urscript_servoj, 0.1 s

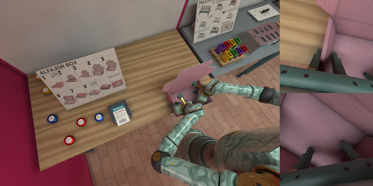R joints 43 10 -64 90 70 -109 52, 419 -2 816, 10 10 -99, 72 -69 0, 76. L joints 35 37 -66 117 46 -103 98, 426 163 841, 49 6 -87, -1 -100 -7, 29. Torso joints 368. Base. Camera 313 484 1636, 32 -17 -93, -39 -92 3
servoj([0.7469, 0.1816, -1.1221, 1.5643, 1.2286, -1.9017, 0.9022]) # right
rq_move(80) # right
servoj([0.6119, 0.6518, -1.1444, 2.0417, 0.8014, -1.8029, 1.7155]) # left
rq_move(188) # left
set_torso([0.368])
set_base([0.000, 0.000, 0.0000])

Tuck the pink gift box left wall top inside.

servoj([0.7387, 0.1789, -1.1308, 1.5511, 1.2106, -1.8842, 0.8913]) # right
rq_move(79) # right
servoj([0.6061, 0.6943, -1.1276, 2.0613, 0.8130, -1.7346, 1.6922]) # left
rq_move(204) # left
set_base([0.000, 0.000, 0.0002])
